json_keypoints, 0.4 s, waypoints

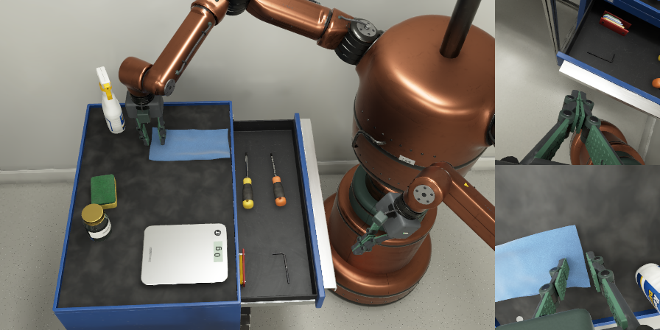R 617 -556 129, -3 3 -100, 69 -72 -4, 36. L 516 115 163, 36 -24 -90, -57 -82 0, 0. Camera 1183 295 1369, -45 -38 -81, -67 74 2
{"right": {"points": [620.4, -559.5, 249.1, 597.4, -535.9, 130.4, 635.7, -576.2, 128.0]}, "left": {"points": [472.9, 144.6, 271.5, 510.0, 107.0, 163.3, 521.3, 123.5, 163.3]}}

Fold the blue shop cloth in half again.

{"right": {"points": [620.0, -559.0, 240.0, 597.0, -535.4, 121.3, 635.4, -575.6, 118.9]}, "left": {"points": [473.0, 144.7, 271.6, 510.1, 107.1, 163.4, 521.4, 123.7, 163.4]}}
